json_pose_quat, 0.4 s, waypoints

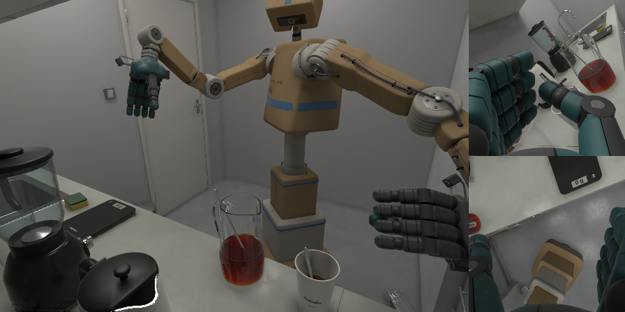R 637 84 392, 15 33 -93, 38 -89 -26, 156, tips 0 -96 181, 43 93 184, 14 93 184, -14 93 184, -43 93 184. L 150 718 224, 93 -35 10, -20 -74 -64, 4, tips 0 3 174, 43 -27 183, 14 -27 183, -14 -27 183, -43 -27 183. Camera 515 1084 527, -19 -92 -33, -98 21 -4
{"right": {"position": [0.637, 0.084, 0.392], "rotation": [0.153, -0.965, -0.182, -0.106], "gripper": 0.156, "thumb": [0.000, -0.096, 0.181], "index": [0.043, 0.093, 0.184], "middle": [0.014, 0.093, 0.184], "ring": [-0.014, 0.093, 0.184], "little": [-0.043, 0.093, 0.184]}, "left": {"position": [0.150, 0.718, 0.224], "rotation": [0.128, -0.578, 0.339, -0.731], "gripper": 0.004, "thumb": [0.000, 0.003, 0.174], "index": [0.043, -0.027, 0.183], "middle": [0.014, -0.027, 0.183], "ring": [-0.014, -0.027, 0.183], "little": [-0.043, -0.027, 0.183]}}

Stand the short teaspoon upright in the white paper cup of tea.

{"right": {"rotation": [0.153, -0.965, -0.182, -0.107]}, "left": {"position": [0.140, 0.728, 0.233], "rotation": [0.126, -0.577, 0.339, -0.733], "gripper": 0.003, "thumb": [0.000, 0.003, 0.175]}}
